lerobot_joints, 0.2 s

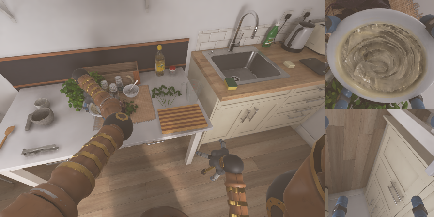R joints 10 -33 10 136 1 -76 15, 381 -401 24, 40 -22 -89, 75 -48 45, 195, tips 0 -110 179, 109 0 179, 0 109 179, -109 0 179. L joints -30 62 75 65 -51 -87 -22, 854 231 117, 12 -8 -99, -98 -16 -10, 159, tips 0 91 179, 88 0 179, -1 -88 179, -81 0 179. Torso joints 404. Camera 111 -18 885, 63 -14 -76, -22 -98 0
{"right_j1.pos": 9.7, "right_j2.pos": -32.9, "right_j3.pos": 10.5, "right_j4.pos": 135.5, "right_j5.pos": 0.7, "right_j6.pos": -76.1, "right_j7.pos": 14.7, "right_grip.pos": 100, "right_thumb_x.pos": 0.0, "right_thumb_y.pos": -109.6, "right_thumb_z.pos": 178.9, "right_index_x.pos": 109.4, "right_index_y.pos": -0.1, "right_index_z.pos": 179.0, "right_middle_x.pos": 0.0, "right_middle_y.pos": 109.4, "right_middle_z.pos": 179.0, "right_ring_x.pos": -109.4, "right_ring_y.pos": -0.1, "right_ring_z.pos": 179.0, "left_j1.pos": -30.2, "left_j2.pos": 61.5, "left_j3.pos": 74.6, "left_j4.pos": 64.8, "left_j5.pos": -50.5, "left_j6.pos": -86.9, "left_j7.pos": -21.5, "left_grip.pos": 81, "left_thumb_x.pos": 0.0, "left_thumb_y.pos": 91.0, "left_thumb_z.pos": 179.0, "left_index_x.pos": 88.2, "left_index_y.pos": 0.1, "left_index_z.pos": 179.1, "left_middle_x.pos": -0.8, "left_middle_y.pos": -87.7, "left_middle_z.pos": 178.9, "left_ring_x.pos": -81.2, "left_ring_y.pos": 0.0, "left_ring_z.pos": 178.9, "t1.pos": 403.9}

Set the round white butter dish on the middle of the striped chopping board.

{"right_j1.pos": 9.7, "right_j2.pos": -32.9, "right_j3.pos": 10.5, "right_j4.pos": 135.4, "right_j5.pos": 0.7, "right_j6.pos": -76.0, "right_j7.pos": 14.7, "right_grip.pos": 100, "right_thumb_x.pos": 0.0, "right_thumb_y.pos": -109.6, "right_thumb_z.pos": 178.9, "right_index_x.pos": 109.3, "right_index_y.pos": -0.1, "right_index_z.pos": 179.0, "right_middle_x.pos": 0.0, "right_middle_y.pos": 109.3, "right_middle_z.pos": 179.0, "right_ring_x.pos": -109.3, "right_ring_y.pos": -0.1, "right_ring_z.pos": 179.0, "left_j1.pos": -30.8, "left_j2.pos": 61.5, "left_j3.pos": 74.6, "left_j4.pos": 65.7, "left_j5.pos": -50.8, "left_j6.pos": -87.8, "left_j7.pos": -21.6, "left_grip.pos": 74, "left_thumb_x.pos": 0.0, "left_thumb_y.pos": 80.9, "left_thumb_z.pos": 180.1, "left_index_x.pos": 73.1, "left_index_y.pos": 0.2, "left_index_z.pos": 179.9, "left_middle_x.pos": -0.1, "left_middle_y.pos": -69.4, "left_middle_z.pos": 179.7, "left_ring_x.pos": -69.0, "left_ring_y.pos": 0.4, "left_ring_z.pos": 179.6, "t1.pos": 404.7}
